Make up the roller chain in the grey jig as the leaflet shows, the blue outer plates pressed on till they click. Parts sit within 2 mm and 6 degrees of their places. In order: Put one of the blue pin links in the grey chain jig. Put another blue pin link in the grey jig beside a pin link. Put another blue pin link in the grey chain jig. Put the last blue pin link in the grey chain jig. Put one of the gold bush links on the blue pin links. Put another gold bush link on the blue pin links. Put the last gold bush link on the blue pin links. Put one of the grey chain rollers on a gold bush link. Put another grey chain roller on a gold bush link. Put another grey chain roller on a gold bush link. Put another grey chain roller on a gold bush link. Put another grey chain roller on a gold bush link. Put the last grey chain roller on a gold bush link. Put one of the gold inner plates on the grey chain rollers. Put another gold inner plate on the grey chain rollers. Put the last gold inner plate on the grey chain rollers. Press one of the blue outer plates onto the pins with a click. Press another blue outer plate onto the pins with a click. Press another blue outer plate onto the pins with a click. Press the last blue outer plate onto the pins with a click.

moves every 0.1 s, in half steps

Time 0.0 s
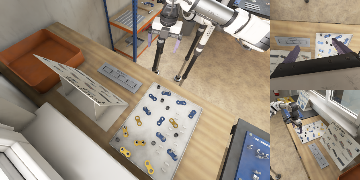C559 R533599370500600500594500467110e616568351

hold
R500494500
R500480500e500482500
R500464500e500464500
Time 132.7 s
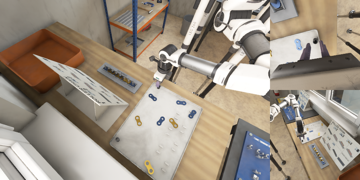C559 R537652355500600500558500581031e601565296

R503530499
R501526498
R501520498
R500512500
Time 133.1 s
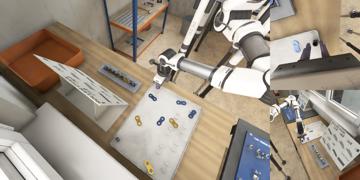C559 R538657354500600500558500581031e600568296

R500508500
R500504500
hold
hold
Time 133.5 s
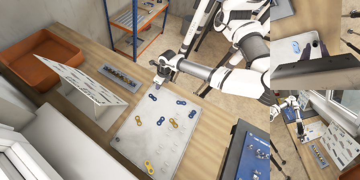C559 R538658354500600500558500581031e600568296

R500500500501500498469
hold
hold
hold
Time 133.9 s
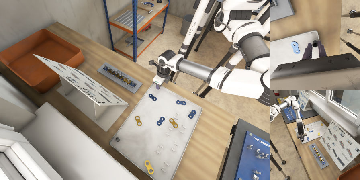C559 R538658354501600501558499581018e600568296

hold
hold
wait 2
R500480500
R497456501
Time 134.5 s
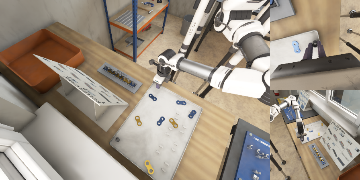C559 R538655354501600501558499581018e600568296

R482434504
R461428511501500503500
R430448518504500506500
R405478524505500507500
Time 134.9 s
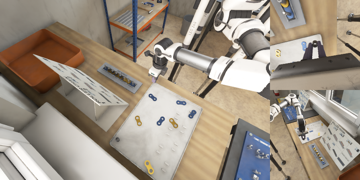C559 R527643357498600502558499581018e595561297

R392496528505500507500
R389500529505500507500
R392500528506500510500
R392500526506500510500
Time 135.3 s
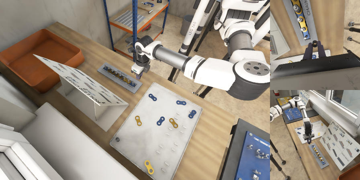C559 R505643363493600506558499581018e577565300

R395500525504500509500
R402500524504500509500
R428504517
R457508510502500505500
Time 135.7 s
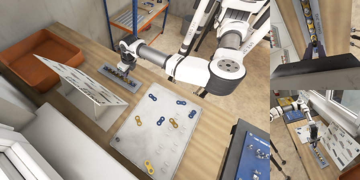C559 R487644367489599509558499581018e564569306

R480506503
R490502502
hold
hold
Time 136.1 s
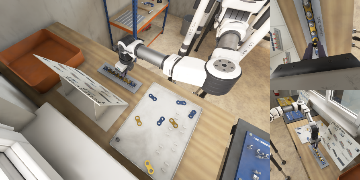C559 R485644367488599509558500581018e562570307

hold
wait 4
R501504498
R501508498
R501510498
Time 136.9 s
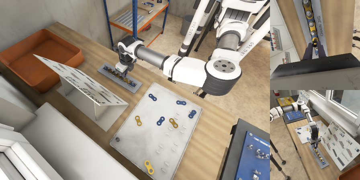C559 R485646367488599509558500581018e562570307

R503510499e504514497
R503510499
R503508499
R501506498
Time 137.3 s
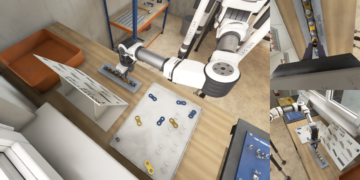C559 R486647367488599509558500581018e563572306

R497504501
R496504503
R495502504
R495502504496500494500
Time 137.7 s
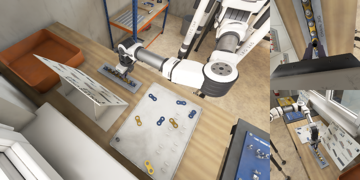C559 R485648367488599509558500581018e562573307

R496504503489500486500
R499506502487500482500
R500508500489500486500
R500510500494500490500
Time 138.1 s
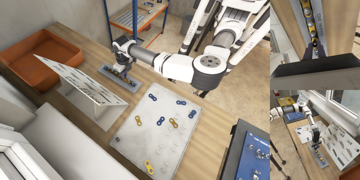C559 R485649368499600501558500581018e555571311

R500512500
R500512500
R500512500
R500512500
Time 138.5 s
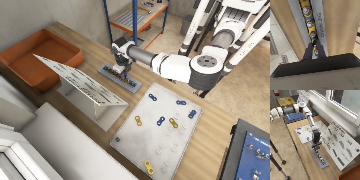C559 R485652368500600500558500581018e553572312

R500512500
R500510500
R500506500
hold
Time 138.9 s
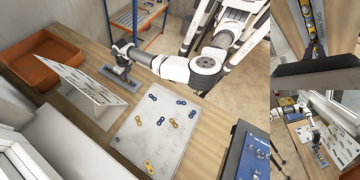C559 R485654367500600500558500581018e553573312

hold
R500500500
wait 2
R500500500498500499515
R500500500498500499509
hold
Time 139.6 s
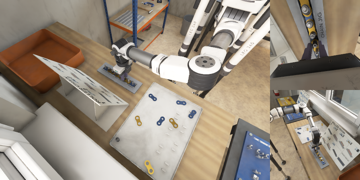C559 R485654367500600500558500581028e553573312

hold
R501488498
R503468495
R513454475504494502500
